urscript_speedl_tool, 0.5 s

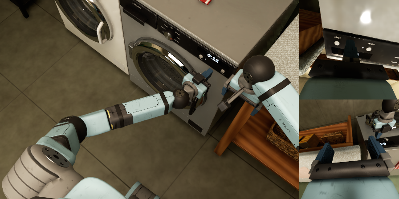R 269 870 404, 0 100 0, -76 0 65, 94. L 222 1089 616, 70 14 70, -70 0 71, 0. Camera 1836, -1 91 42, 100 1 0

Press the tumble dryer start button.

speedl(in_tool([0.000, 0.000, 0.000, 0.00, 0.00, 0.00]), a=5) # right
rq_move(0) # right
speedl(in_tool([-0.004, -0.066, 0.012, 0.00, 0.00, 0.00]), a=5) # left
rq_move(254) # left
